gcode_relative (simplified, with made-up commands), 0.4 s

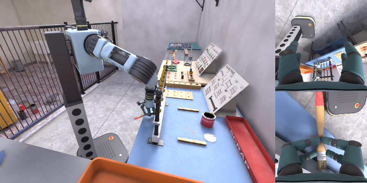R 313 -308 28, -10 1 -99, 6 100 1, 1, tips 19 -9 108, 19 9 108, -19 18 108, -19 -17 108. L 340 439 303, 1 -38 -92, 100 3 0, 112, tips 18 66 131, 19 -66 131, -19 -66 131, -19 66 131. Base. Camera -113 -924 618, 44 77 -47, 86 -51 -3

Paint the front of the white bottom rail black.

T1 G91 G1 X-44.9 Y-44.0 Z-0.1 A0.0 B0.0 C0.0 S0.0
